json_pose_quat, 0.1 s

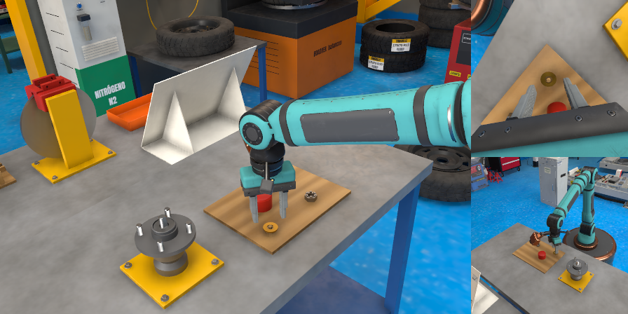R 691 224 56, 0 0 -100, 38 92 0, 52. Camera 31 674 689, 75 -42 -51, -53 -85 -7
{"arm": {"position": [0.691, 0.224, 0.056], "rotation": [0.001, -0.195, -0.981, 0.000], "gripper": 0.052}}

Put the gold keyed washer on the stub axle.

{"arm": {"position": [0.690, 0.224, 0.048]}}
